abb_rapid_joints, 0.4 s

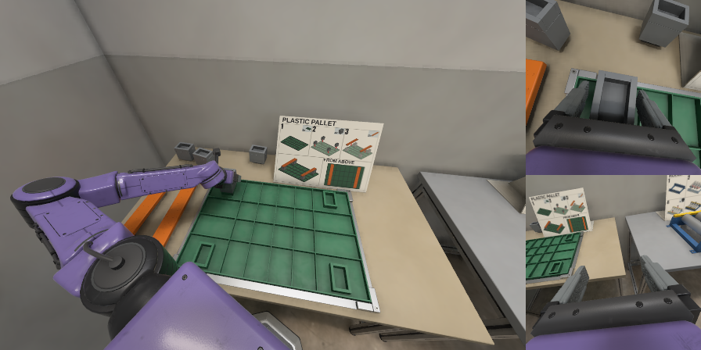R joints 169 12 -80 132 103 -103 61, 300 -474 257, 84 37 -39, 43 -90 5, 94. L joints 87 100 74 128 21 65 54, 466 465 66, 59 28 -75, 43 -90 0, 84. Torso joints 760. Base. Head 34 46. Camera 117 46 623, 58 39 -72, 56 -83 0
T_ROB_R: MoveAbsJ [169.4,11.5,-80.2,132.0,102.9,-103.3,60.9], vmax, fine, tool0;
T_ROB_R: g_MoveTo 94.0;
T_ROB_L: MoveAbsJ [87.4,100.2,74.3,127.7,21.0,65.5,54.0], vmax, fine, tool0;
T_ROB_L: g_MoveTo 83.9;
Set_torso [759.6];
Set_base [0.0,0.0,0.0];
Set_head [34.3,45.8];

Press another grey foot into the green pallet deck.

T_ROB_R: MoveAbsJ [169.3,11.5,-80.1,131.9,102.9,-103.3,60.9], vmax, fine, tool0;
T_ROB_L: MoveAbsJ [91.4,100.0,79.8,128.4,26.6,72.4,45.6], vmax, fine, tool0;
T_ROB_L: g_MoveTo 86.9;
